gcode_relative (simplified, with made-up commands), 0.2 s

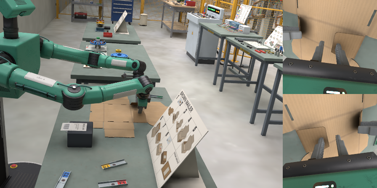R 765 -17 59, -8 48 -87, -13 86 49, 30. L 748 100 58, 7 -48 -87, -13 86 -49, 30. Base. Camera 782 -1588 760, -1 93 -36, 100 4 8

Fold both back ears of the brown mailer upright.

T1 G91 G1 X-0.1 Y3.3 Z-15.8
T2 G91 G1 X0.4 Y-1.9 Z-16.3 A0.0 B0.0 C0.0 S29.8
